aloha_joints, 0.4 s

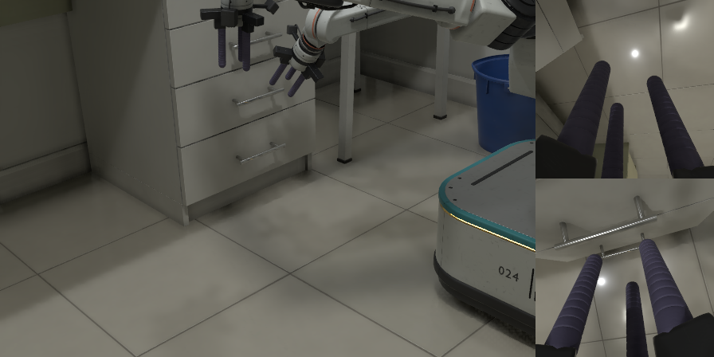R joints 79 -4 86 64 -113 -83 71, 757 164 95, 62 1 -78, 40 -87 31, 50. L joints 131 63 48 95 -46 -96 -37, 618 434 251, 9 0 -100, -100 0 -9, 49. Torso joints 237. Camera -686 1483 789, 68 -58 -45, -67 -74 -4
[2.290, 1.106, 0.835, 1.651, -0.808, -1.675, -0.642, 0.42, 1.378, -0.062, 1.506, 1.114, -1.966, -1.449, 1.244, 0.43, 0.237]

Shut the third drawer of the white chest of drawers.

[2.290, 1.106, 0.835, 1.650, -0.808, -1.675, -0.642, 0.42, 1.406, 0.004, 1.513, 1.347, -1.901, -1.624, 1.419, 0.43, 0.237]
